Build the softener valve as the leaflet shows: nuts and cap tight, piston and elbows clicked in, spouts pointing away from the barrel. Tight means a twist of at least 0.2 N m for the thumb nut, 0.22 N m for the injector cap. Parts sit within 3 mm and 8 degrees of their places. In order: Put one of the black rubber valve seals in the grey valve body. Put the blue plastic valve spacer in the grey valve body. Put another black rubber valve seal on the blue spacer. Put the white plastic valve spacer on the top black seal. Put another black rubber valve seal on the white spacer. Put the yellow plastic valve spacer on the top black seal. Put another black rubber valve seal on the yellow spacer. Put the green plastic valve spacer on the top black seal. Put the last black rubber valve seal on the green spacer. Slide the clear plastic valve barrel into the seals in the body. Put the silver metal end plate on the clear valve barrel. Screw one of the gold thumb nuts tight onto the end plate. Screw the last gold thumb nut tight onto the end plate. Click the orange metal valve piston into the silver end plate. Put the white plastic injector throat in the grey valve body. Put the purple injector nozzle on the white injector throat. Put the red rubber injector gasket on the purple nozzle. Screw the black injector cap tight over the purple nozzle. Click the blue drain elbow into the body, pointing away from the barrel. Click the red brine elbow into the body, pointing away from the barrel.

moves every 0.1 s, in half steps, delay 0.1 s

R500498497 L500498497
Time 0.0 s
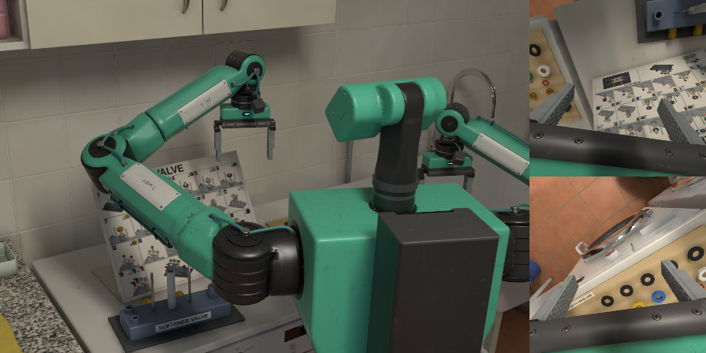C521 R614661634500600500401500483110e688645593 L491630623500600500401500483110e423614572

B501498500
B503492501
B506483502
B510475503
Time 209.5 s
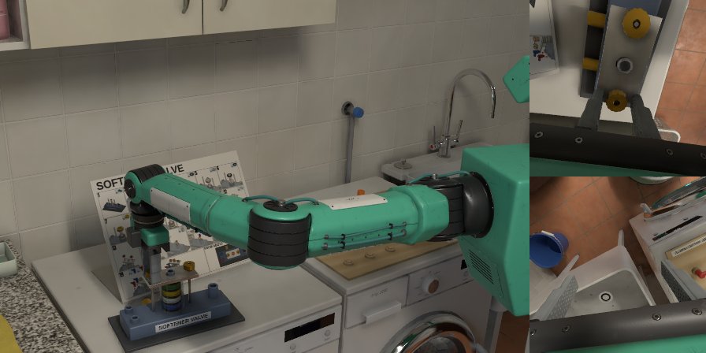C521 R705661691500600500403500475110e786635657 L442679569500600500549500413036e508618502

L503496497501390499500
L501496499501392499500e499498501
L503498500500392500500
L503498500499390499500
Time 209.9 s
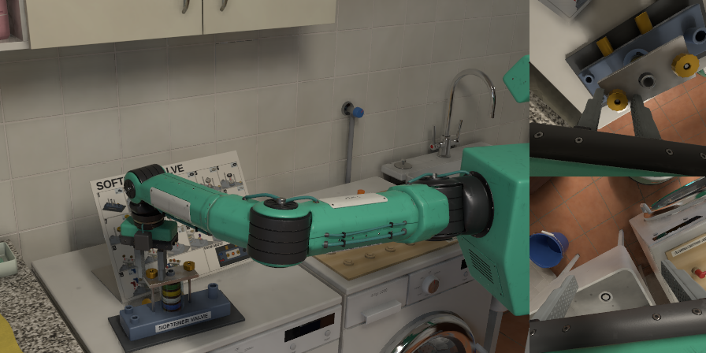C521 R705661691500600500403500475110e786635657 L442679569500600500598500478036e508617502

L501498499500388497500e500494503
L501496499501390499500
L503496497500390500500e500500500
L504498498499392499500
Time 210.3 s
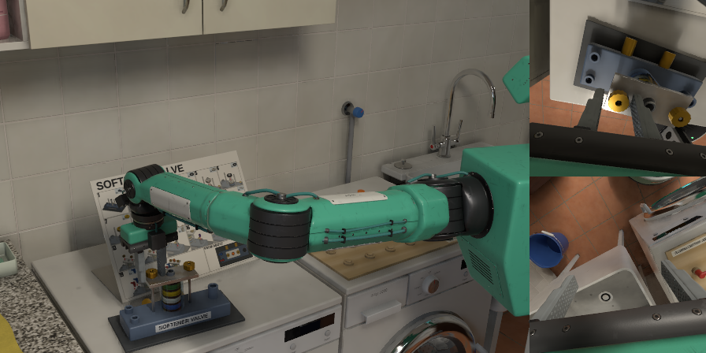C521 R705661691500600500403500475110e786635657 L442679569500600500575500566036e508616503

L503498500499392499500
L501498499500390500500e500490503
L501498499500388500500
L501496499501390499500e499498501
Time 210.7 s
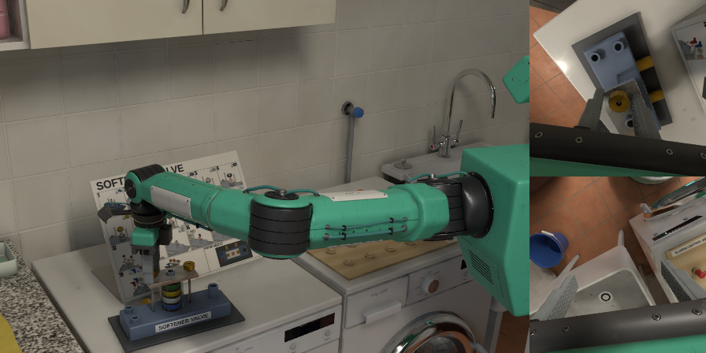C521 R705661691500600500403500475110e786635657 L442679569500600500513500599036e508614503

L501496499501390499500
L503498500500390497500
L504498498499390499500e499494504
L501498499500392500500
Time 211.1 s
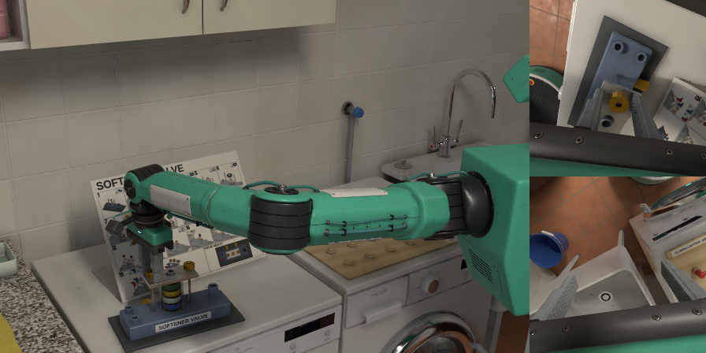C521 R705661691500600500403500475110e786635657 L442679569500600500435500576036e508612503

L501498499501390499500
L503496497500390497500e500486506
L503496497499390499500
L501496499500394500500e499492504
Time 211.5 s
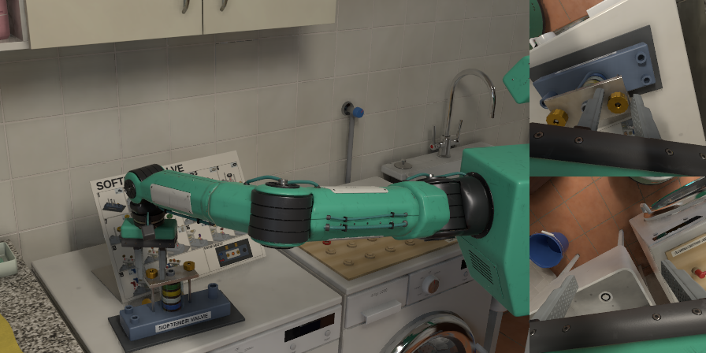C521 R705661691500600500403500475110e786635657 L442679569500600500400500493036e509610504

L503498500501426499500
L503498500501470499500
hold
L501498499500500500476
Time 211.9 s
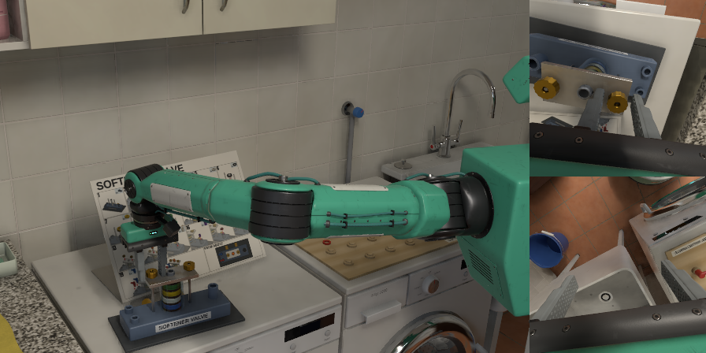C521 R705661691500600500403500475110e786635657 L442679569500600500413500451036e509609504

hold
hold
hold
L503496497499504501500
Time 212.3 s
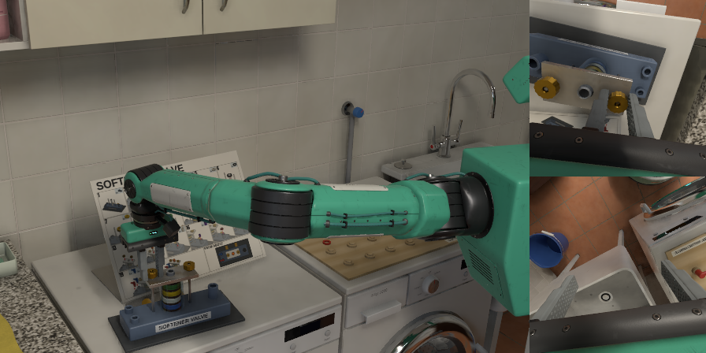C521 R705661691500600500403500475110e786635657 L442679569500600500413501451024e509609504

L503496497500538503500
L503498497501582501500e498514496
L503498497501604501500
L503498497500608503500
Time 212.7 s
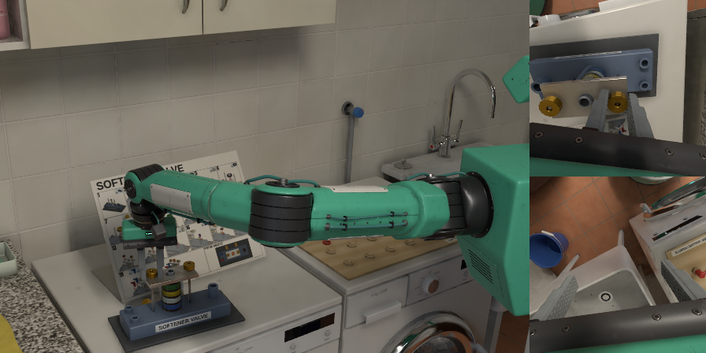C521 R705661691500600500403500475110e786635657 L442679569500600501401500490024e509610504

L503498497499610501500e497512500
L503498497499610501500
L504498498500612503500
L504498498500610503500e499512499
